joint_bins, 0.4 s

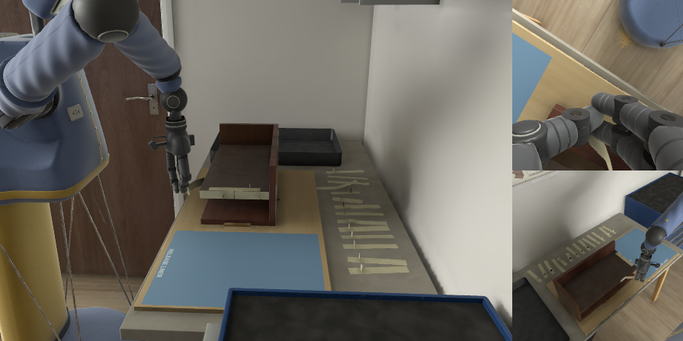R joints 123 37 -117 142 -66 10 71, 500 -152 117, 3 0 -100, -50 87 -1, 0, tips 0 -5 175, 15 3 177, -15 3 177. Torso joints 609. Base. Camera 815 -1462 649, -6 94 -34, 100 7 0

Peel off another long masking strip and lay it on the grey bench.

128 125 131 122 131 160 128 0 128 127 128 128 128 128 128 129 129 129 128 128 128
